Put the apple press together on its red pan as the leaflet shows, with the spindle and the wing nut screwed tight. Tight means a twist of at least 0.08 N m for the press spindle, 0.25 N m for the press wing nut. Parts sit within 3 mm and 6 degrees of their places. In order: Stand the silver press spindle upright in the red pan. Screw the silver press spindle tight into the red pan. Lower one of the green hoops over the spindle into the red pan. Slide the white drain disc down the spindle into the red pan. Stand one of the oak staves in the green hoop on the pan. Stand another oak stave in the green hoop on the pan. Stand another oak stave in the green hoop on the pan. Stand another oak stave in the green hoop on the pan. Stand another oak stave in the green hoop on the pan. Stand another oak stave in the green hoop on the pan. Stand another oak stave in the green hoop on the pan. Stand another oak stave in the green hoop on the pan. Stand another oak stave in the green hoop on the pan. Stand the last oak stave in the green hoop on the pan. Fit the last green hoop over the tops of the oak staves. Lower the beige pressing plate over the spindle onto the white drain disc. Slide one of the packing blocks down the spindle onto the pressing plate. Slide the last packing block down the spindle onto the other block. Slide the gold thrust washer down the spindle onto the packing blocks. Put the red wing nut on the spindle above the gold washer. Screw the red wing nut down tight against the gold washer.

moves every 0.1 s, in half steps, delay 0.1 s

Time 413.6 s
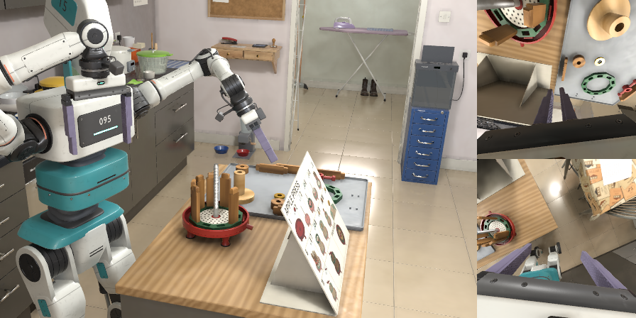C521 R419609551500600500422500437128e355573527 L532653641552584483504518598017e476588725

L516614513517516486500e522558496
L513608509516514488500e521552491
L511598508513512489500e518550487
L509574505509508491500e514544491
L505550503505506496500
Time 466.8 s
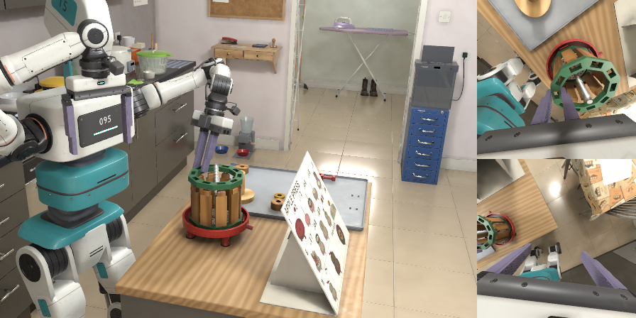C521 R419610551500600500422500437128e355573527 L473655628478594474576500435022e481596721

hold
L500502500499502497500
L500508500
L501510498
L503510499
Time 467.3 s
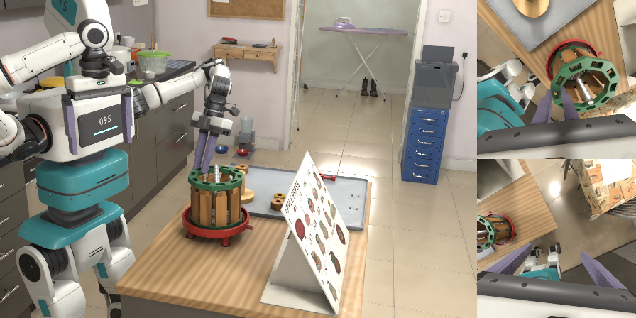C521 R419609551500600500422500437128e355573527 L473656628478594474576499434022e482596721

L502510501
L500510500
L500508500
L500510500
L500510500
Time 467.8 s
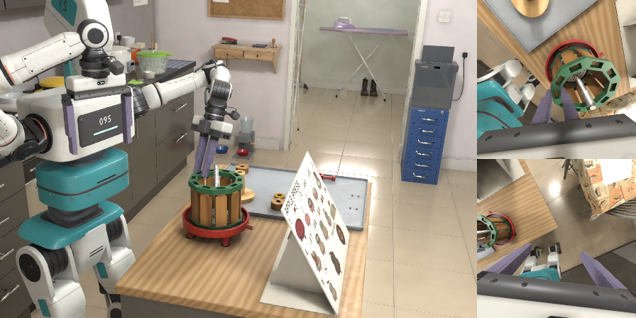C521 R419609551500600500422500437128e355573527 L474659628478594474576499435022e482598721

L500510500
L500508500
hold
hold
L500498500
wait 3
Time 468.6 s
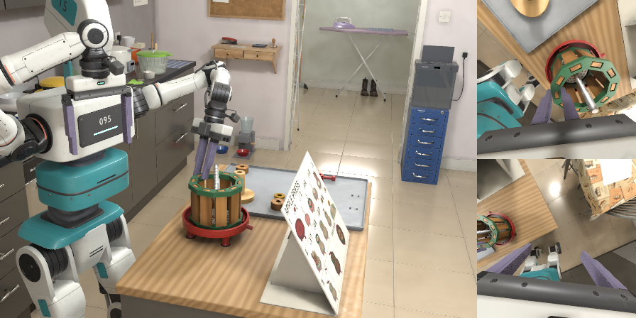C521 R419609551500600500422500437128e355573527 L474661628478594474576499435022e482599721

hold
L500500500500500500515
L500500500500500500507
L500500500
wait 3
L502492501
